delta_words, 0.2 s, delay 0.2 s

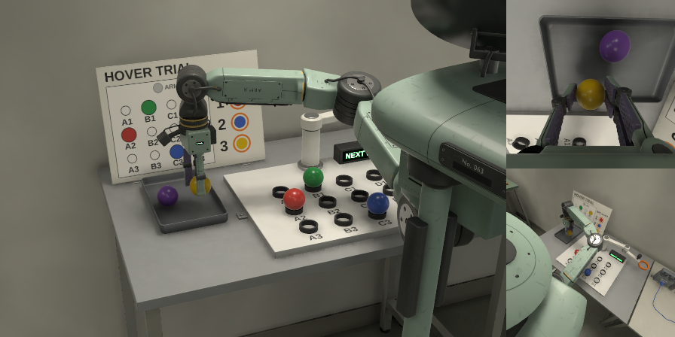R -143 716 1364, -1 100 1, -34 -1 94, 46. Base. Camera 789, -1 45 89, 100 2 0

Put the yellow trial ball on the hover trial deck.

R up 21 close 9 B500500500
